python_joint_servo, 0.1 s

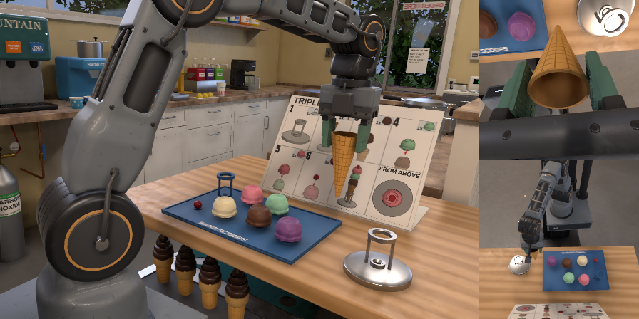R joints 25 16 87 0 78 -25, 474 -191 226, 0 0 -100, 0 -100 0, 52. Torso joints 496. Base. Camera -215 -395 374, 82 51 -26, 54 -84 4
arm.servo_j([0.432, 0.276, 1.511, 0.000, 1.356, -0.430])
arm.gripper.move(0.052)
torso.move(0.496)
base.move(0.000, 0.000, 0.000)

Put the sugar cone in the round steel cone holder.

arm.servo_j([0.509, 0.304, 1.473, -0.004, 1.366, -0.506])
arm.gripper.move(0.050)
